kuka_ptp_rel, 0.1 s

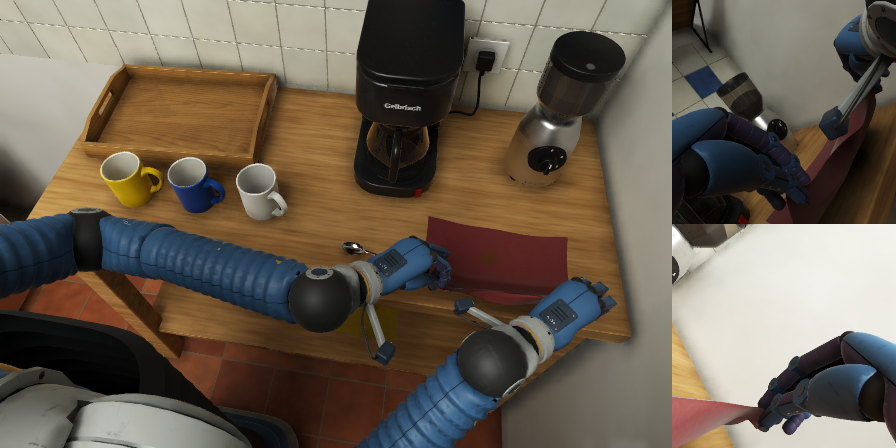R joints -10 -2 48 135 -3 -46 3, 388 -707 964, 40 -57 -72, 51 -51 69, 0, tips 14 35 144, 23 47 143, 6 44 142, -10 42 138. L joints 46 -8 -87 107 -9 -69 69, 390 -475 966, 27 -48 -84, -67 53 -52, 0, tips 14 -35 144, 23 -46 143, 6 -48 143, -10 -42 138. Torso joints 473. Camera 29 -385 1667, 53 11 -84, 17 -99 -2

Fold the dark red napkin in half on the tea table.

R: PTP_REL {A1 0.01, A2 0.71, A3 -0.43, A4 0.48, A5 -1.14, A6 -1.48, A7 0.85}
R: GRIP(0.6)
L: PTP_REL {A1 0.91, A2 -0.12, A3 0.03, A4 0.36, A5 1.09, A6 -0.62, A7 0.58}
